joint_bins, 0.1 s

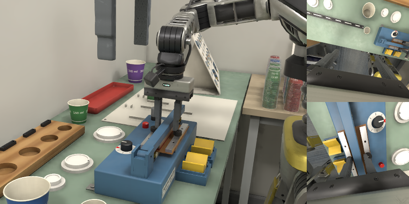R joints 77 9 -96 103 -104 85 5, 333 39 927, 0 0 -100, 100 0 0, 34. L joints 160 86 -130 116 -71 115 -147, 302 393 1182, 0 0 -100, 0 -100 0, 110. Torso joints 478. Base. Camera 122 837 1261, 28 -90 -32, -95 -31 4

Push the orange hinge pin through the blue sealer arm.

130 128 130 129 130 130 128 80 128 128 128 128 128 128 128 255 128 128 128 128
